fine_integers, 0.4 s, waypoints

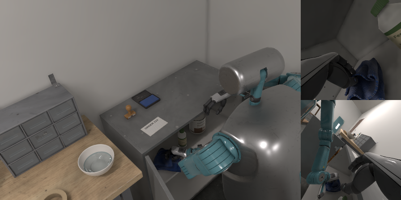R 441 -119 806, 13 35 -93, 32 87 38, 48, tips 15 15 124, 21 78 126, 4 79 125. L 574 96 506, 46 34 -82, -68 -46 -57, 8, tips 15 -33 124, 21 -57 126, 4 -57 126. Camera -230 709 1735, 66 -44 -61, -63 -77 -12
44141,-11888,80628,5216,29752,5824,4828,1511,1507,12420,2091,7811,12565,418,7858,12530,57370,9594,50635,-22704,11971,-3470,839,1497,-3343,12450,2126,-5678,12569,424,-5686,12555

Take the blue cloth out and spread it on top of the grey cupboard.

44124,-11879,80617,5217,29752,5824,4863,1503,1426,12495,2087,7806,12567,422,7853,12534,57377,9582,50641,-22704,11971,-3473,0,1506,-4106,12458,2132,-4744,12495,424,-4780,12567
